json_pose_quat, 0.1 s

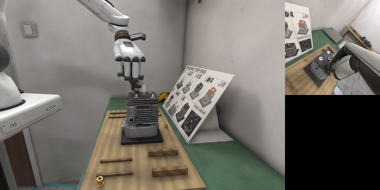R 547 169 1008, 0 0 -100, 55 -83 0, 2, tips 21 49 176, 22 83 179, 9 62 106, -14 57 94, -30 56 85. Base. Camera 686 -410 1144, -18 94 -28, 98 18 -1
{"arm": {"position": [0.547, 0.169, 1.008], "rotation": [0.001, -0.957, -0.289, -0.001], "gripper": 0.002, "thumb": [0.021, 0.049, 0.176], "index": [0.022, 0.083, 0.179], "middle": [0.009, 0.062, 0.106], "ring": [-0.014, 0.057, 0.094], "little": [-0.030, 0.056, 0.085]}, "base": [0.000, 0.000, 0.000]}

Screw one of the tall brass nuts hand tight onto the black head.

{"arm": {"position": [0.547, 0.169, 1.007], "rotation": [0.001, -0.989, -0.149, -0.001], "gripper": 0.000, "thumb": [0.022, 0.059, 0.173], "index": [0.024, 0.070, 0.175], "middle": [0.009, 0.062, 0.102], "ring": [-0.014, 0.057, 0.090], "little": [-0.030, 0.056, 0.081]}}
